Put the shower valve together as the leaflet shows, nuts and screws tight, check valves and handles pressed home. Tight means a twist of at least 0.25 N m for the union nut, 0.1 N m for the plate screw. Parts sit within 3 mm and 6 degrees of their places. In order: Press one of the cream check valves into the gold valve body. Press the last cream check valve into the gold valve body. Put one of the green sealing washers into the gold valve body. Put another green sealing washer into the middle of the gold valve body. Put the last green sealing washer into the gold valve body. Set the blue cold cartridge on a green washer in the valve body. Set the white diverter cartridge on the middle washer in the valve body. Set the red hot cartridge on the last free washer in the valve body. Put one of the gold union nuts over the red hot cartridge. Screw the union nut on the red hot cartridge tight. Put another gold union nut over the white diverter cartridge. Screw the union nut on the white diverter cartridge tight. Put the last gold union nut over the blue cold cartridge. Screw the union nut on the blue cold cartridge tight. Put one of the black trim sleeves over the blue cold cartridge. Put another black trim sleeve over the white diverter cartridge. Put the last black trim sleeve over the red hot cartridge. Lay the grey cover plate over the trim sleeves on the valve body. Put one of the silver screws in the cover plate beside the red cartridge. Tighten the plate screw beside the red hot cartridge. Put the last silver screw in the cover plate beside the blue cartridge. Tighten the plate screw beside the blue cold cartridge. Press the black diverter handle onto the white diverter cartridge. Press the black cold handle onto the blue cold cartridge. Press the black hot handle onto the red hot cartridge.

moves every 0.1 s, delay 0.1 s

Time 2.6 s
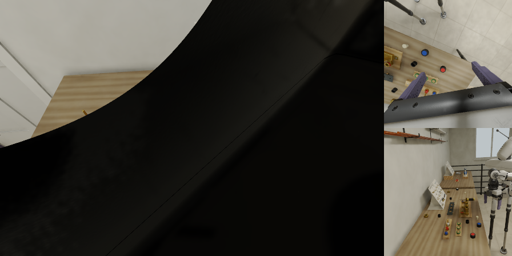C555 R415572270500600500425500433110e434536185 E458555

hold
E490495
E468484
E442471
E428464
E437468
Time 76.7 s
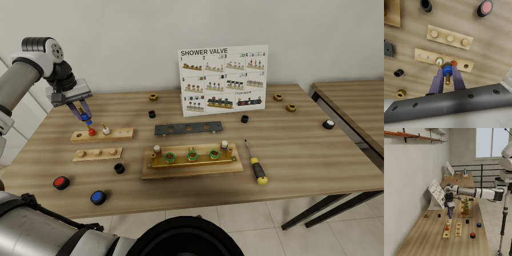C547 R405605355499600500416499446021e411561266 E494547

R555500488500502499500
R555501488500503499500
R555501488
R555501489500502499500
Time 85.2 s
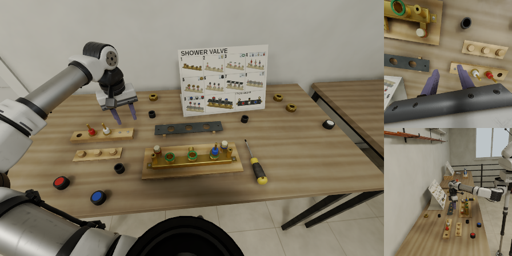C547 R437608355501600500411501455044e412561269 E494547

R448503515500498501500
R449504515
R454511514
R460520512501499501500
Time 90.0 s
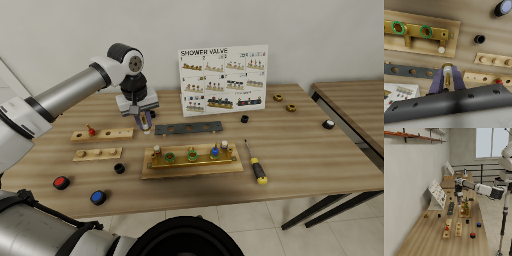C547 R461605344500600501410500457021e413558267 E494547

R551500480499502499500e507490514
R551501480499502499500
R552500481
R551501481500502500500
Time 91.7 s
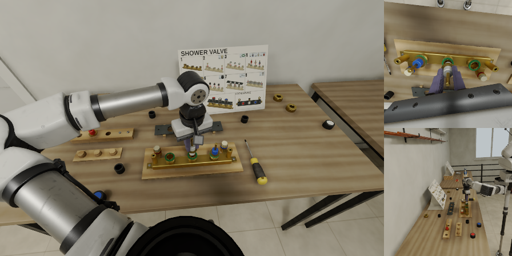C547 R499616329500600500408500461021e420555284 E494547

R500505500
R500505500
R500505500
R500505500
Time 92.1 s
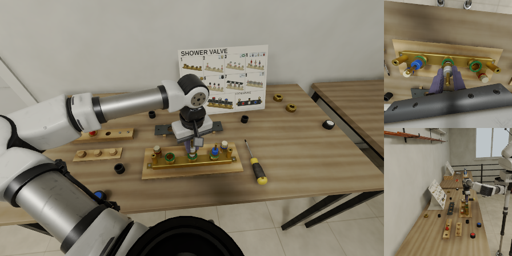C547 R499618329500600500408500461021e420555284 E494547

R500505500
R500505500
R500504500
R500504500
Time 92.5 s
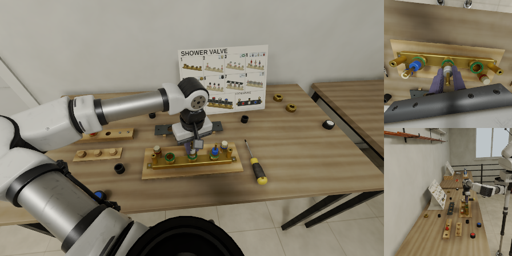C547 R499620329500600500408500461021e420556285 E494547

R500505500
R500505500
R500505500
R500505500
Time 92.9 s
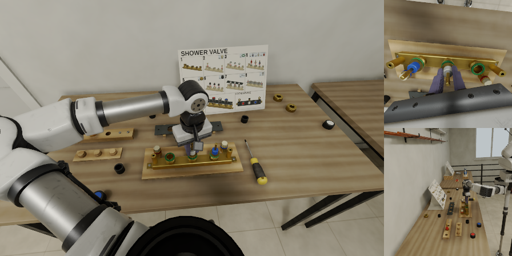C547 R499622329500600500408500461021e420557285 E494547

R500505500
R500505501
R500504501
R500503500
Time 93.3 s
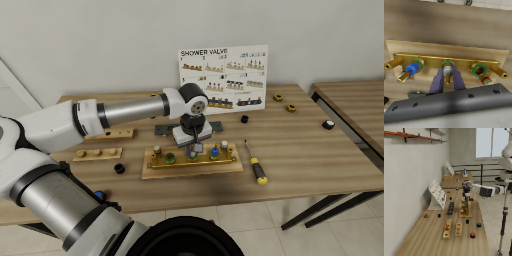C547 R499624329500600500408500461021e420558285 E494547

R500500500
hold
hold
hold
hold
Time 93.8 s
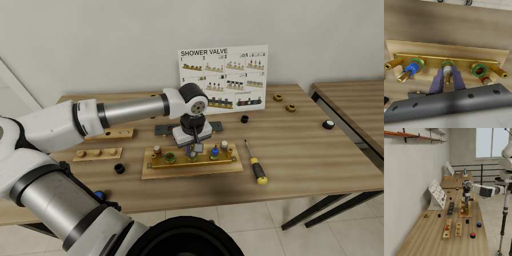C547 R499623329500600500408500461021e420558285 E494547

hold
R500500500500500500521
hold
hold
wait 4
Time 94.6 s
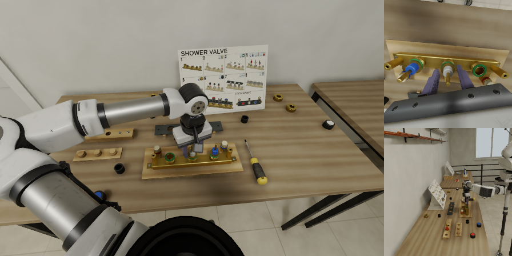C547 R499624329500600500408500461042e420558285 E494547

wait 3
R500491500
R500481501
R499468501
R497461502
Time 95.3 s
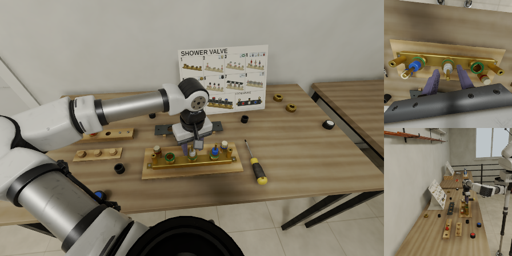C547 R499619329500600500408500461042e420557285 E494547

R485463505
R471473509500499500500
R458486512500498500500
R453496514500498500504
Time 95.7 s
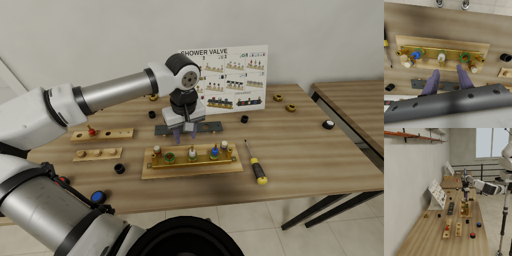C547 R493606331500600500408500460042e419552280 E494547

R450501515500498500500
R450502516500498500500
R450503516500498501500
R450504516500498501504
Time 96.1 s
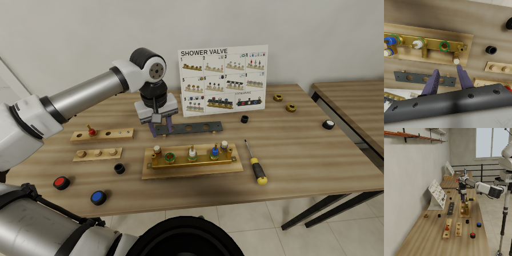C547 R471605338501600500410501457045e414556270 E494547

R450504516500498501497
R450503516500498500500
R450502515500498501500
R450502515500498501508
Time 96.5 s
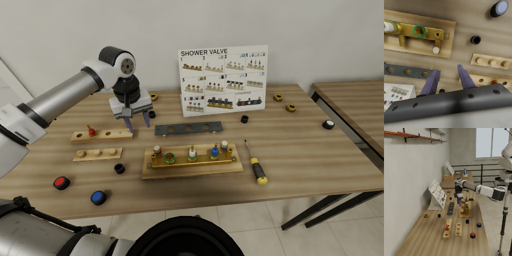C547 R451607344501600500411501455042e411560264 E494547

R451502516500498501500
R452503516500498500500
R451503516501498500500
R451502516501498501500
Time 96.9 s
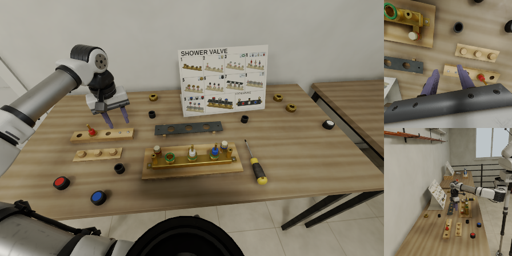C547 R434608350500600499412500453044e411562263 E494547

R450502516500498501500
R450503516500498501500
R450503516500498500500
R451503516501498501500
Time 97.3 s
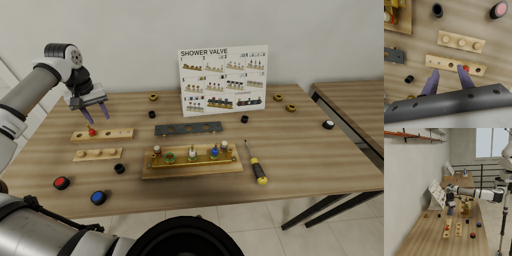C547 R411609357500600500413500450044e411563267 E494547

R455511514501498501500
R463521512501498501500
R477532508
R490537504
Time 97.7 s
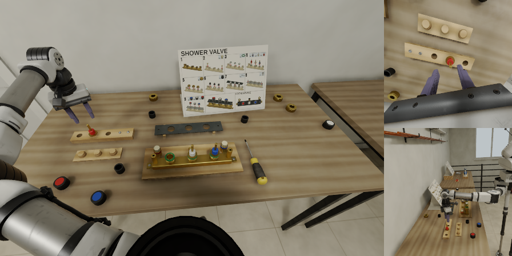C547 R394615362500600500415500448044e413566273 E494547

R499534501
R501526500
R501516500
R500509500
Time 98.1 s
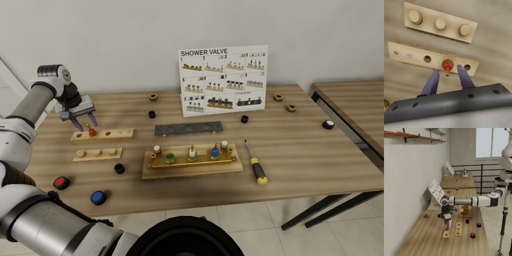C547 R393627362500600500415500448044e412572274 E494547

hold
hold
hold
R500504500500500500503
R501507500500500500493
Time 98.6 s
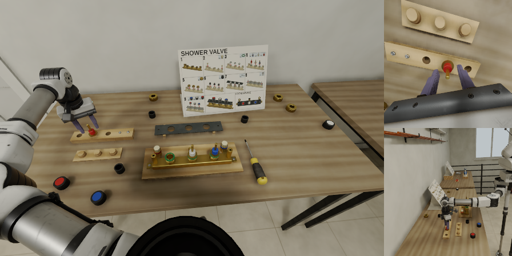C547 R393628362500600500415500448044e412574274 E494547

R501510500
R501510501500500500489
R500508500
R500505500
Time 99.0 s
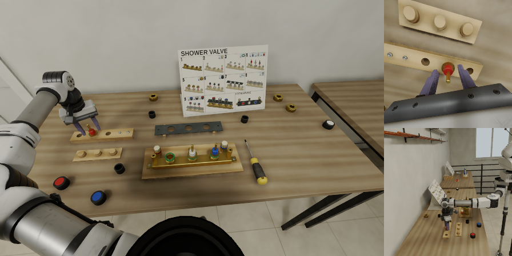C547 R393631362500600500415500448047e412575274 E494547

hold
hold
R500500500500500500475
hold
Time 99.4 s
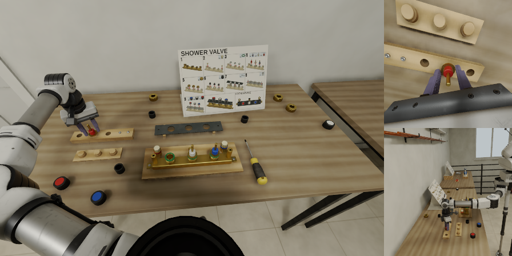C547 R393633362500600500415500448036e412576273 E494547

hold
hold
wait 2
R500491500
R500480500
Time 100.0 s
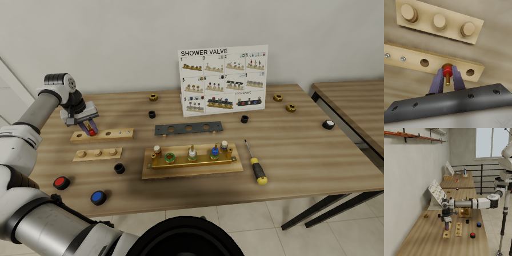C547 R393633362500600500415500448021e412576273 E494547

R500466501
R500457500
R503452499
R508452496
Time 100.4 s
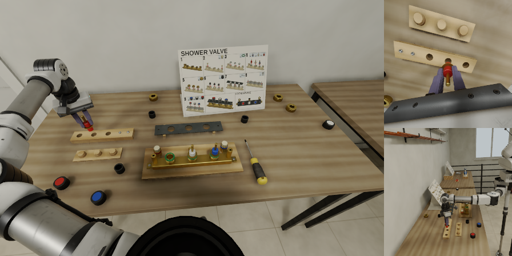C547 R393619362500600500415500448021e413570274 E494547

R523464491499501500500
R537478485499502500500
R545491481500503500500
R547496480
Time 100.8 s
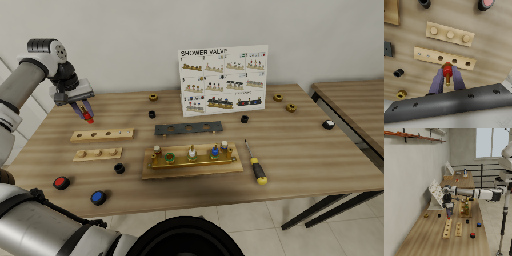C547 R404606358499600500414499449021e412562270 E494547

R549500480500502499500
R549500480499503499500
R550500480499503499500
R549500480500502499500
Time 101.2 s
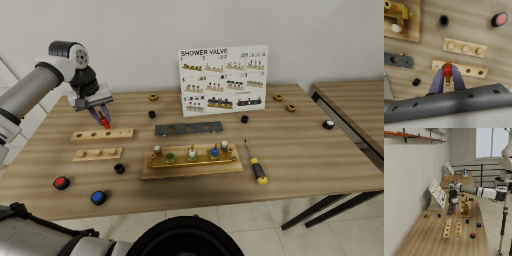C547 R423605350499600500412499452021e410561262 E494547

R550500481500502499500
R550500481500503499500
R550500480499503499500
R550500480499502499500
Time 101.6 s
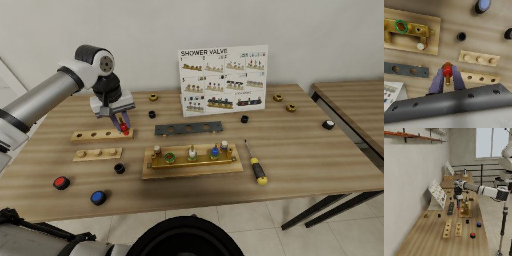C547 R443605342499600501411500455021e410560259 E494547

R550501480500502499500
R550501480500503500500
R550500479500503500500
R549501479
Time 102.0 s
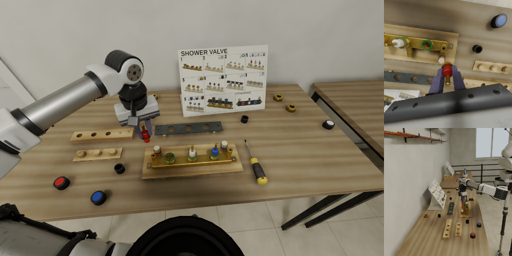C547 R463606334499600500409499458021e411558260 E494547

R542508482500502499500
R533515487
R519521493
R508521497
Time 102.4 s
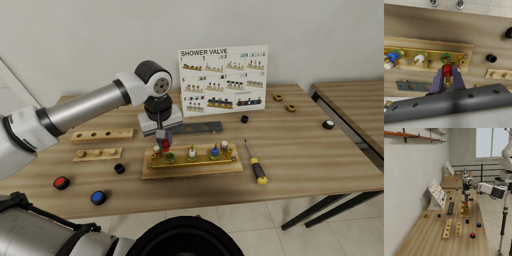C547 R478609327499600500408500460021e412556265 E494547

R501516500
R500509500
R499503501500501500500
R499501500
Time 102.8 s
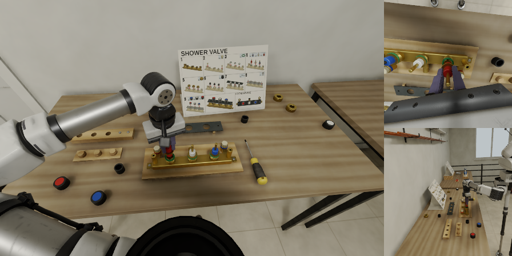C547 R479615327500600500408500460021e412559266 E494547

hold
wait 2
R501500500
R501502500
R501504500
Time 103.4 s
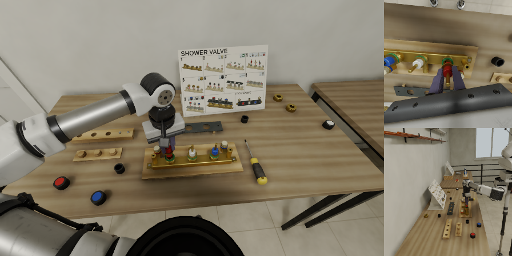C547 R479615327500600500408500461021e412560266 E494547

R501505500
R501504500
R500504500
R500505500
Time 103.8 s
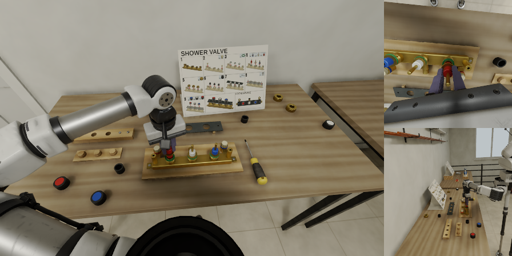C547 R479617327500600500408500461021e412560267 E494547

R500505500
R500504500
R500504500
R500505500
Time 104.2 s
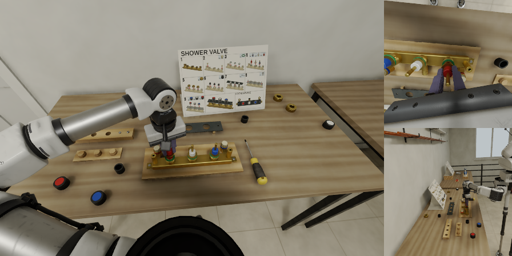C547 R479619327500600500408500461021e412561267 E494547

R500505500e500498500
R500504500
R500504500
R500505500
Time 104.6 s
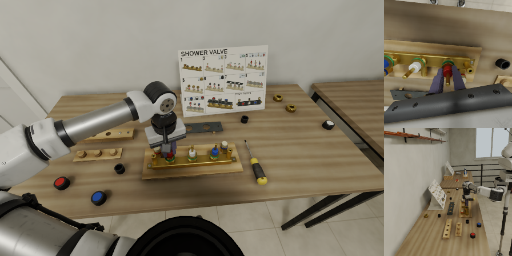C547 R479621327500600500408500461021e412561267 E494547

R500505500
R500504500
R500504500
R500504500
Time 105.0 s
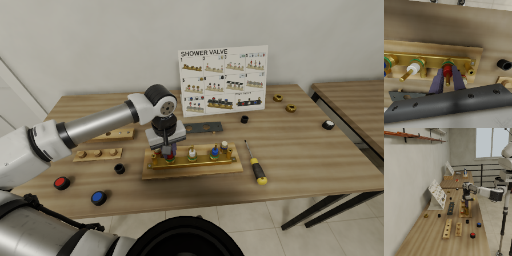C547 R481621334500600500408500461021e413560274 E494547

R500503500
R500500500
hold
hold
hold
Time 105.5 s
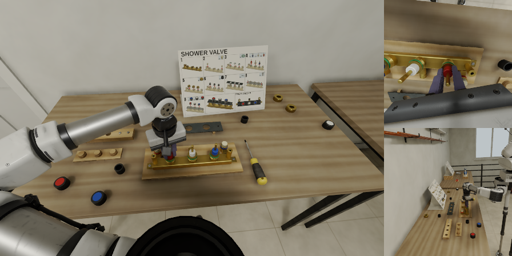C547 R481622334500600500408500461021e413560274 E494547

hold
hold
R500500500500500500521
hold
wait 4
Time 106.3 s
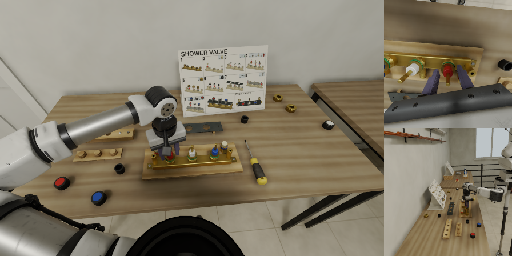C547 R481622334500600500408500461042e413560274 E494547

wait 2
R500494500
R500486500500501500505
R500476500
R500471499500502500507
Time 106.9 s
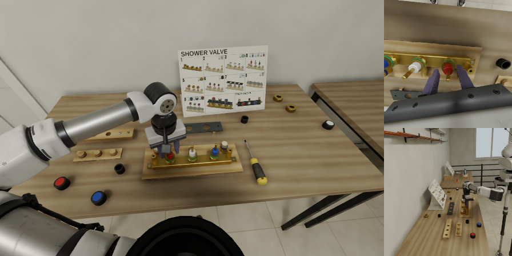C547 R481618334500600500408500462042e413559274 E494547

R500469499500502500500
R500470499500502500500
R500475500499502500500
R500482500499502500500
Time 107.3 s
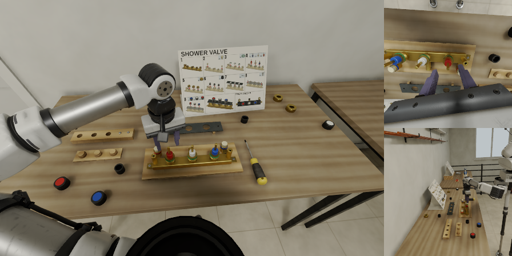C547 R481606334500600501407500464049e414554273 E494547

R500491501
R500497500500500500505
hold
hold
hold
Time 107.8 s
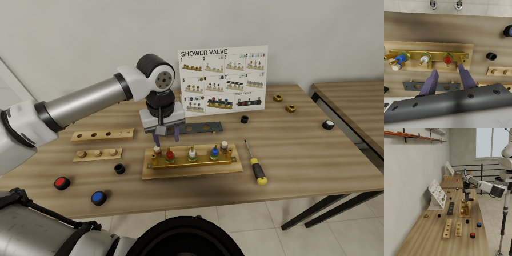C547 R481602334500600500406500465049e414552273 E494547

R500500500500500500505
R500500500500500500505
R500500500500500500505
R500500500500500500496
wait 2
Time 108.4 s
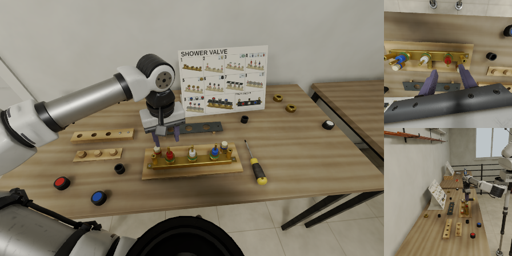C547 R481602334500600500406500465050e414552273 E494547

hold
B501502500
B503507500
B507515500
B511523500
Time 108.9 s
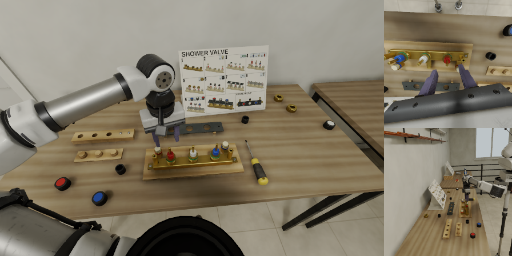C547 R480602334500600500406500465050e414552273 E494547

B514530500
B517535500
B518539500
B520542500
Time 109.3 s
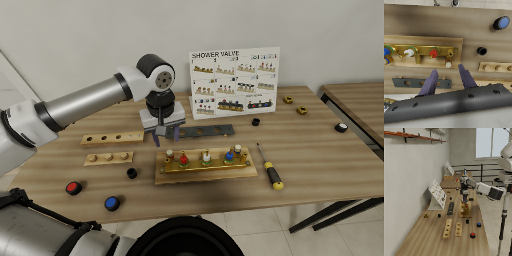C547 R476606333500600500406500465050e411556272 E494547

B520542499
B519541499
B517538500
B515533500
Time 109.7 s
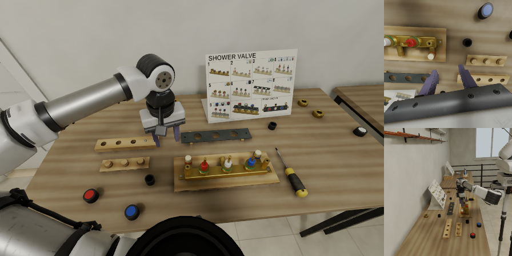C547 R480609331500600500407500464050e417559269 E494547

B513527500
B509519500
B505511500
hold
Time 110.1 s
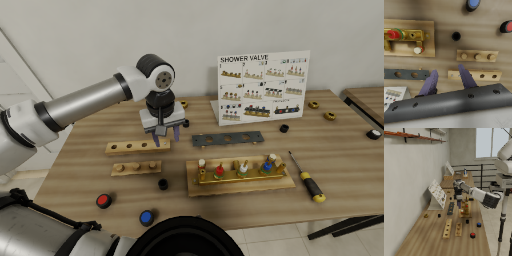C547 R479605332500600500406500465050e414554271 E494547

hold
hold
hold
hold
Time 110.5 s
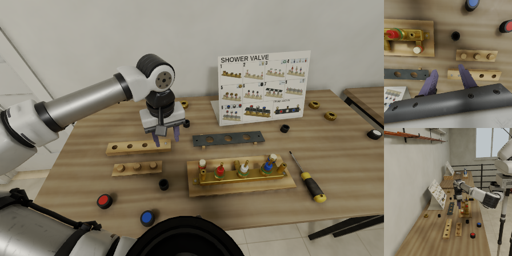C547 R479604327500600500406500465050e413554266 E494547

R501501509500501500504
R502503521500502500503
R503506534500503500500
R504507542500503500500
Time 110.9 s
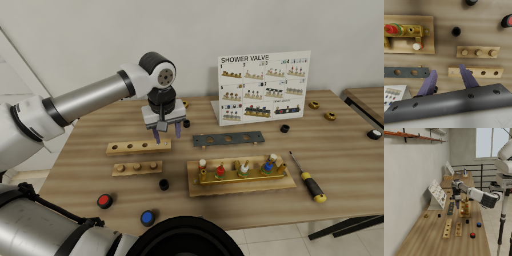C547 R480605332500600500406500467054e414554269 E494547

R505507549500504500500
R505507553500504500504
R505508555501504500500
R505508554501504500505
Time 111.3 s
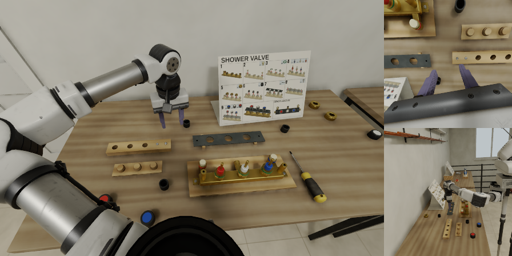C547 R482608352500600499404500472053e419556284 E494547

R505507554501504500500
R504507554501504500508
R504507554501504500500
R505507554501504500500
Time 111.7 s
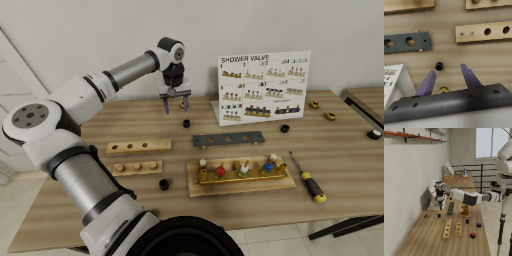C547 R484611373500600499403500478061e429559299 E494547

R506507554501504500500
R506508554501505500503
R506508555501505501500
R506509555501504501500
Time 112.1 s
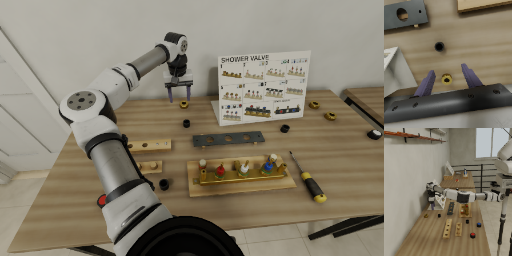C547 R486614395501600499401500484064e443563313 E494547

R506514553501504500500
R505521548501504500500
R503531532
R501536517502501501505
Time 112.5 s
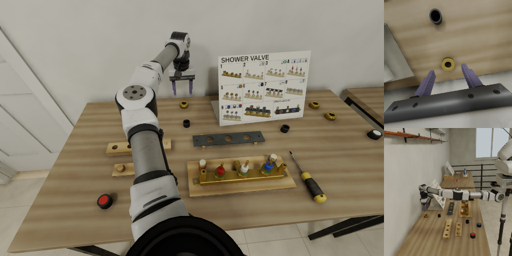C547 R488621414500600499401500489064e465567326 E494547

R498534506
R498527502501500500500
R500517500
R500509500500500500497
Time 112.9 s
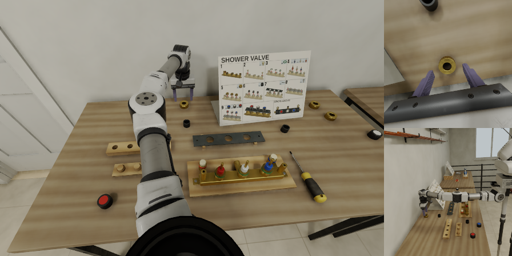C547 R488633417500600500401500490069e470574329 E494547

R500503500
hold
hold
hold
hold
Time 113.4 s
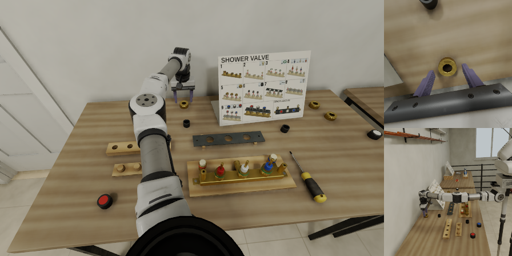C547 R488635417500600500401500490066e469575329 E494547

hold
R500502500500500500503
R500505499500500500495
R500510499
R500512499500500500493
R501512499
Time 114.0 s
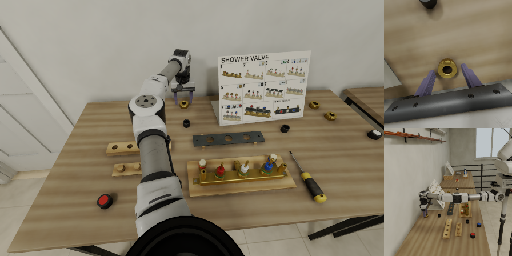C547 R488637417500600500401500490059e469576329 E494547

R500509499
R500505500
R500503500
hold
